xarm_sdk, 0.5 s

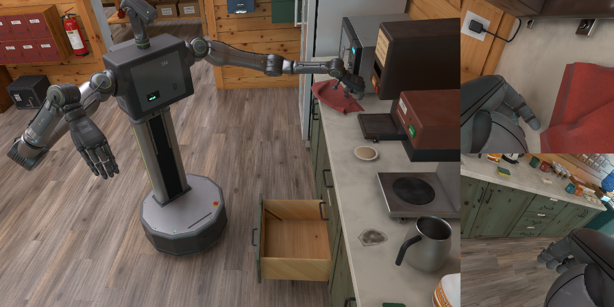R 568 -450 1247, 0 0 -100, 100 0 0, 114, tips 18 -13 147, 25 124 148, 5 125 149, -15 125 145, -33 123 122. L 627 906 922, -24 35 -90, -86 -51 3, 26, tips 18 -25 148, 18 -87 150, 8 -52 88, -12 -48 78, -25 -47 71. Camera 1554 -623 1947, -64 44 -63, 63 77 -10
right.set_servo_cartesian([567.7, -449.9, 1247.0, -179.8, 0.1, 90.0])
right.set_gripper_position(850)
right.move_thumb(17.7, -12.6, 147.0)
right.move_index(25.1, 124.1, 148.4)
right.move_middle(4.7, 124.6, 149.1)
right.move_ring(-14.9, 125.1, 144.7)
right.move_little(-33.4, 122.9, 122.4)
left.set_servo_cartesian([626.9, 905.8, 921.8, 178.1, 25.2, -60.2])
left.set_gripper_position(196)
left.move_thumb(17.5, -25.4, 147.9)
left.move_index(17.5, -87.1, 149.8)
left.move_middle(7.8, -52.0, 88.2)
left.move_ring(-11.8, -48.1, 78.4)
left.move_little(-25.3, -46.6, 70.9)

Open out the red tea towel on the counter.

right.set_servo_cartesian([567.4, -450.5, 1246.7, -179.9, 0.1, 89.9])
left.set_servo_cartesian([626.0, 906.0, 915.5, 178.1, 25.2, -60.2])
left.set_gripper_position(195)
left.move_thumb(17.7, -26.1, 148.3)
left.move_index(18.3, -86.0, 148.7)
left.move_middle(7.8, -52.1, 87.7)
left.move_ring(-11.9, -48.1, 78.1)
left.move_little(-24.9, -46.6, 70.6)
